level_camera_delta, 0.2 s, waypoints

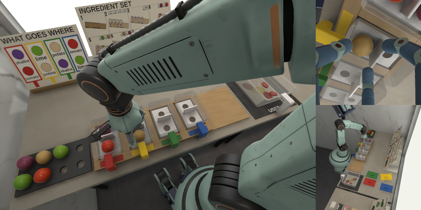R -90 434 179, 0 100 0, -31 0 95, 46, tips 0 -33 147, 26 14 146, -27 15 146. Base. Head -29 57. Camera 528, 0 84 54, 100 0 0

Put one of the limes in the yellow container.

R417489459500498500501t500501500i500501500m500501500 B500500500 E500496
